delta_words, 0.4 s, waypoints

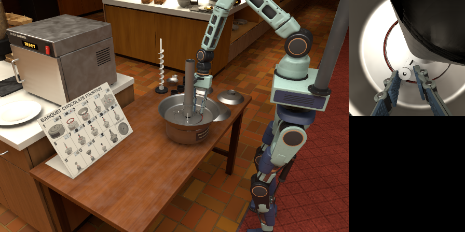R 136 784 1283, -8 97 -21, -94 0 35, 31. Base. Camera 923, 1 54 84, 100 -1 0

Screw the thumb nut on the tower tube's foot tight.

R right 0 close 13
